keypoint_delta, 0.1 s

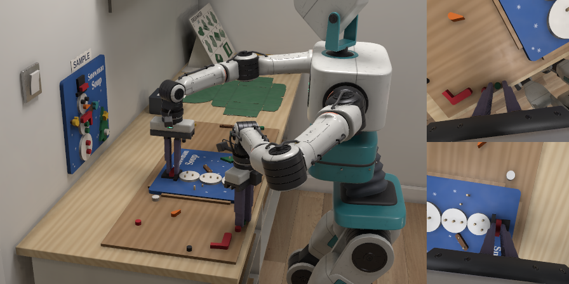R -117 857 1740, 0 100 0, -98 0 22, 13. L 93 877 1474, 0 100 0, 57 0 82, 26. Base. Camera 1701, 0 40 92, 100 -1 0

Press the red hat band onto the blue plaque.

R500505500514500497486500503 L500500500 B500500500
